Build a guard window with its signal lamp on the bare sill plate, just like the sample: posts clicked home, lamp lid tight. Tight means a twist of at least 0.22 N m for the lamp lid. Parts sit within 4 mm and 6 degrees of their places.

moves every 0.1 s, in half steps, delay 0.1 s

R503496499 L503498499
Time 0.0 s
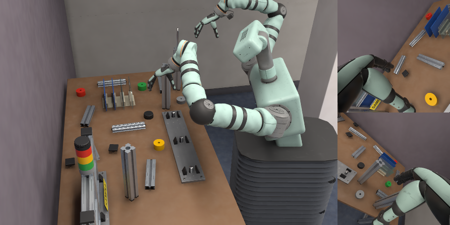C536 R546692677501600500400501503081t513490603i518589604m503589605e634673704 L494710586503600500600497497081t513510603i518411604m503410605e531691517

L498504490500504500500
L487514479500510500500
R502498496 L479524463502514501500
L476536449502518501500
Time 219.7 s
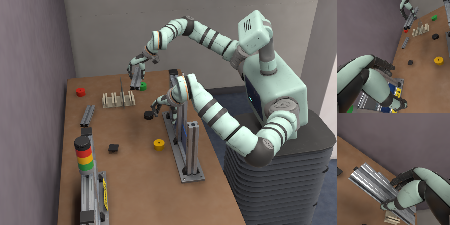C536 R470711605500600505401500515035t512518607i521565608m502566608e526678668 L502697510504600508580502441063t505496604i518416606m503425606e573691459

B479560500
B480557500
B481552500
B483546500
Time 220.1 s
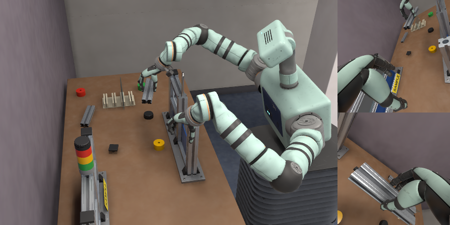C536 R483711581500600505401499515035t512518607i521565608m502566608e539678644 L515697487504600508580502441063t505496604i518416606m503425606e586691436

B486539500
B489531500
B492523500
B495514500
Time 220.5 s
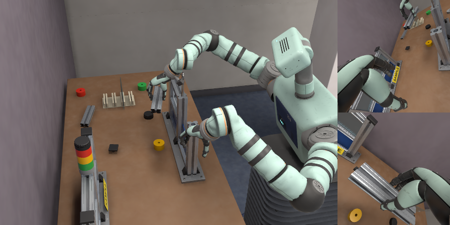C536 R491711568500600505401499515035t512518607i521565608m502566608e547678631 L523697474503600508580502441063t505496604i518416606m503425606e594691423

B498506500
hold
hold
hold
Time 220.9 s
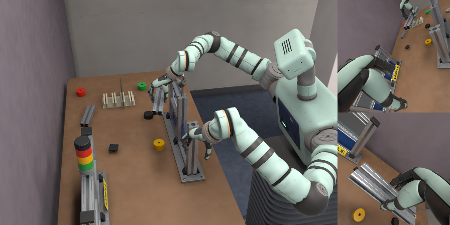C536 R491711567500600505401500515035t512518607i521565608m502566608e548678630 L523697473504600508580502441063t505496604i518416606m503425606e595691421

hold
R523494488500496500500
R542494479500490500500
R560494476500484500500
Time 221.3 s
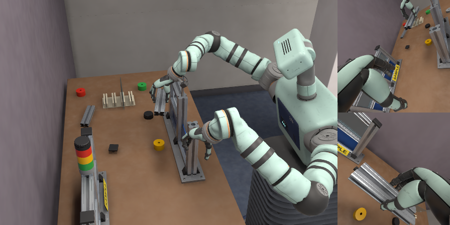C536 R496711565500600505401499511035t512518607i521565608m502566608e548677630 L523697473504600508581502441063t505496604i518416606m503425606e595691421

R576492476500480500500
R583490483503478499500
R584490492503478499500
R570492504501482498500
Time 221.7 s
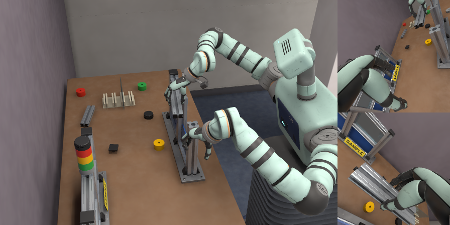C536 R513710561498600506400499495035t512518607i521565608m502566608e552674634 L523697473504600508580502441063t505496604i518416606m503425606e595691421

R554494512501486498500
R532504511501490498500
R515512506
R507508503499498497500
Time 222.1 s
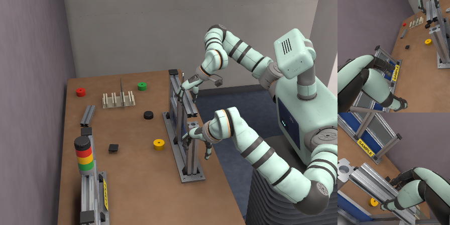C536 R521712563498600506401499488035t512518607i521565608m502566608e554674638 L523697473504600508580502441063t505496604i518416606m503425606e595691421

hold
hold
hold
R501504503502502501500
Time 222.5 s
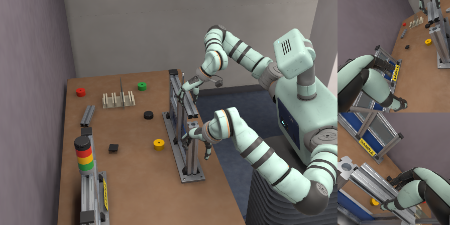C536 R521712563499600506401500487035t512518607i521565608m502566608e554674638 L523697473504600508580502441063t505496604i518416606m503425606e595691421

R499514506504504502500
R499518506504504502500
R500516504
R502510501
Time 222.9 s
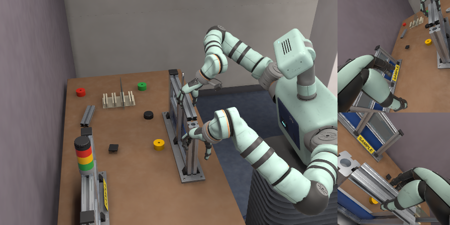C536 R520716564499600508401500489035t512518607i521565608m502566608e554675638 L523697473504600508580502441063t505496604i518416606m503425606e595691421

R503504497497500501500
R503502497
R503504499496500500500
R502508501494500499500
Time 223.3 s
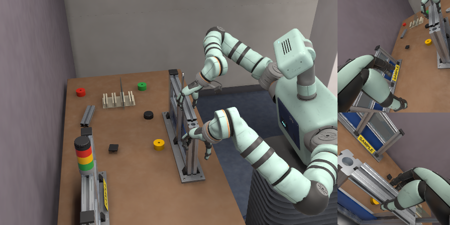C536 R520718563498600506401499490035t512518607i521565608m502566608e553677638 L523697473504600508580502441063t505496604i518416606m503425606e595691421

R501510503494500498500
R503512503494500498500
R503516503494500499500
R501512503496500500500
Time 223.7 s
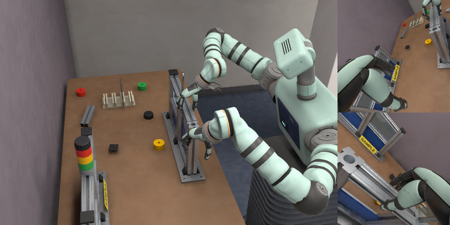C536 R520722564500600502401500490035t511518607i521565608m502566608e554679641 L523697473504600508580502441063t505496604i518416606m503425606e595691421

hold
R504498502
hold
hold
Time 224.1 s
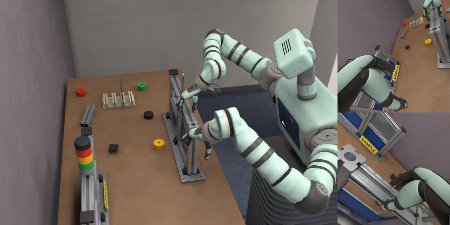C536 R520723564500600501401500490035t511518607i521565608m502566608e554680641 L523697473504600508580502441063t505496604i518416606m503425606e595691421

R502508501
R502528501498500499500
R502546501
R502556501
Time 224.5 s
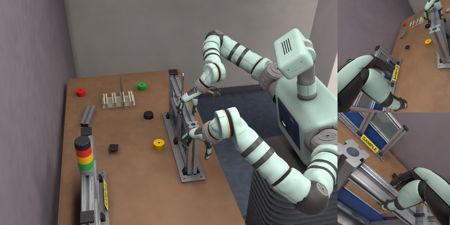C536 R520729564500600500401500490034t511519607i521565608m502566608e553683641 L523697473504600508580502441063t505496604i518416606m503425606e595691421

R502560501497500501500
R504560502
R504558502
R504554502
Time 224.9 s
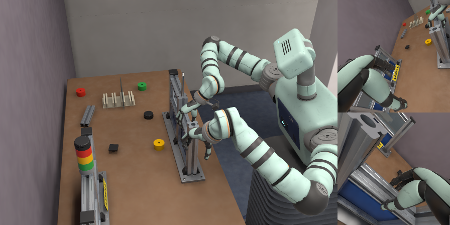C536 R520743564500600499401500490034t511518607i521565608m502566608e550691642 L523697473504600508580502441063t505496604i518416606m503425606e595691421

R502546501498500499500
R502534501
R502520501
hold
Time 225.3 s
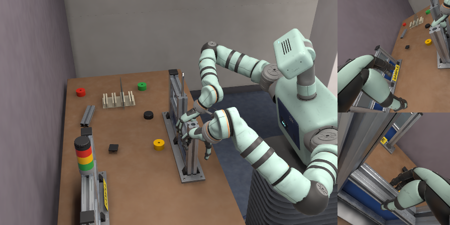C536 R520752564500600499401500490034t511519607i521565608m502566608e549696641 L523697473504600508580502441063t505496604i518416606m503425606e595691421

hold
hold
hold
Rt497496499i501511500m500510500
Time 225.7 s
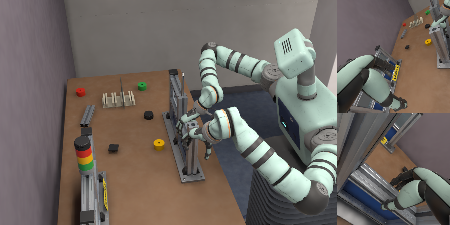C536 R520752564500600499401500490034t511519607i521565608m502566608e549696641 L523697473504600508580502441063t505496604i518416606m503425606e595691421

Rt494476496i501517499m499516499
Rt495472495i501520497m499517499
R502498501t496475495i500510498m500510499
Rt499493498i498500499m501498499
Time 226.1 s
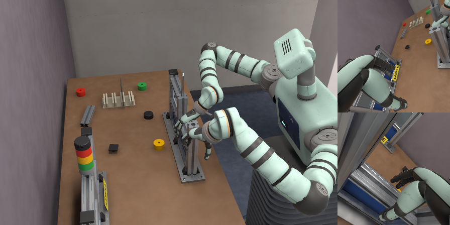C536 R520752564500600499401500490075t506495603i522583606m501582608e549696641 L523697473504600508580502441063t505496604i518416606m503425606e595691421

Rt500504500i497495500m502494498
Rt500509501i497495500m502494498
Rt500508501i498496500
hold
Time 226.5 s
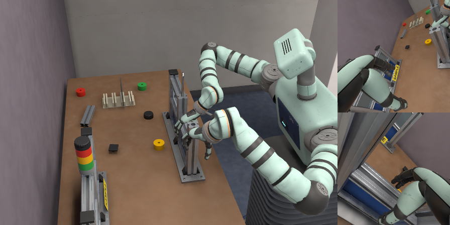C536 R520752564500600499401500490064t506500604i518577606m503576606e549696641 L523697473504600508580502441063t505496604i518416606m503425606e595691421

Rt500503501
Rt501502500i500499499
hold
R502494501
R504480502
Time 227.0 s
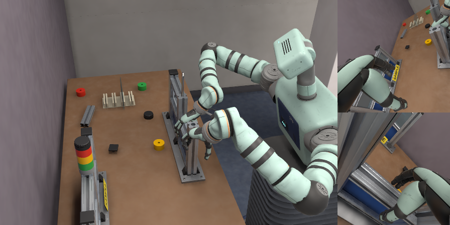C536 R520752564500600499401500490059t506504604i518575605m503576605e549696641 L523697473504600508580502441063t505496604i518416606m503425606e595691421

R504462502
R502444501
R498430499
R486416498
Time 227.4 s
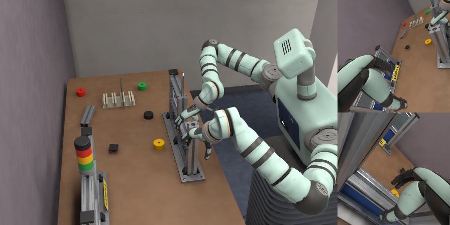C536 R520743564500600499401500490059t507504604i518575605m503576605e551690642 L523697473504600508580502441063t505496604i518416606m503425606e595691421

R471406501
R459404511
R445408522
R433414535
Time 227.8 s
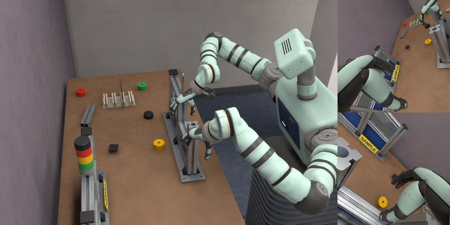C536 R513723565501600499401500490059t507504604i518575605m503576605e553682642 L523697473504600508580502441063t505496604i518416606m503425606e595691421

R427420545
R427430554
R430436557
R437446556
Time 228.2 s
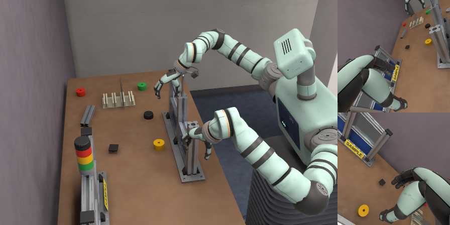C536 R496707575501600498401501489059t507504604i518575605m503576605e555680643 L523697473504600508580502441063t505496604i518416606m503425606e595691421

R445458553
R458468547
R469476537
R484486522
